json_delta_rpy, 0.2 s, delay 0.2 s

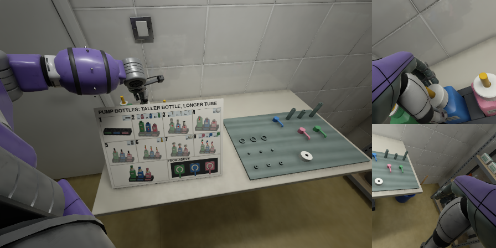R 438 -399 409, 0 0 -100, 100 0 0, 96, tips 15 -12 123, 21 106 124, 4 106 125, -13 107 122. L 439 509 153, 0 -1 -100, -52 -85 1, 47, tips 16 -16 125, 24 -78 125, 6 -78 125, -10 -40 66. Base. Head 37 46. Camera 132 49 558, 56 42 -72, 60 -80 0

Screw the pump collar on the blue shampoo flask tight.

{"left": {"position": {"x": 0.7, "y": 0.0, "z": 0.5}, "rotation": {"roll": 0.0, "pitch": 0.0, "yaw": 5.9}, "grip": 0.37, "thumb": {"thumb_x": 0.8, "thumb_y": -1.0, "thumb_z": 0.0}, "index": {"index_x": 0.0, "index_y": 1.1, "index_z": 0.0}, "middle": {"middle_x": 0.0, "middle_y": 1.2, "middle_z": 0.0}}}
